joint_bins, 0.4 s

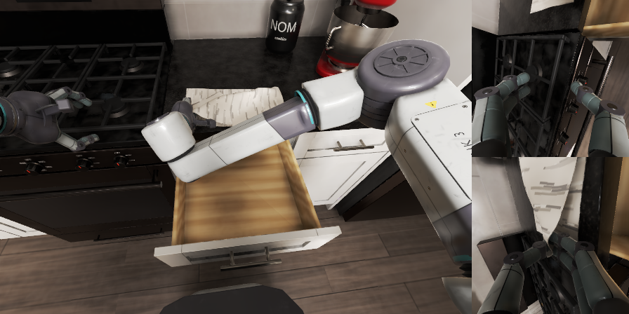R joints 108 10 -115 106 32 -86 -62, 650 64 957, 86 -8 -50, -50 8 -86, 0, tips 0 -3 144, 12 2 146, -12 0 147. L joints 134 87 -123 144 57 -57 72, 561 292 1026, 68 -19 -71, -73 -16 -66, 65, tips 0 42 146, 12 -40 147, -12 -40 147. Torso joints 196. Camera 180 -8 1355, 59 -9 -80, -12 -99 2

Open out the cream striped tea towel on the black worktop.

128 129 128 128 127 129 128 0 128 103 140 128 151 137 128 152 138 128 128 128 128 128 128 128 131 128 128 128 128 128 128 128 128 128 128
